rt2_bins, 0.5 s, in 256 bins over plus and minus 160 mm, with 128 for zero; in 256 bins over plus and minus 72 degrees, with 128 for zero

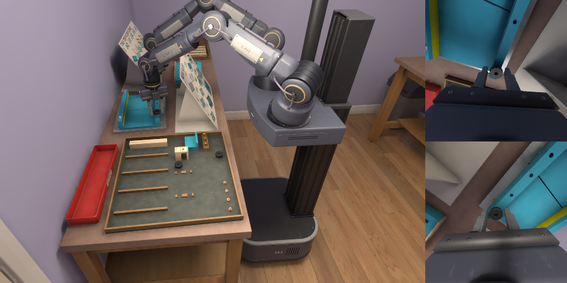R 604 -291 75, 1 0 -100, 62 78 0, 37. L 583 -51 76, 0 0 -100, -94 -33 0, 37. Base. Camera 408 985 713, -6 -78 -62, -100 7 0

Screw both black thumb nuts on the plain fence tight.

0 128 128 128 128 128 128 208 128 128 128 128 128 128 208 128 128 128
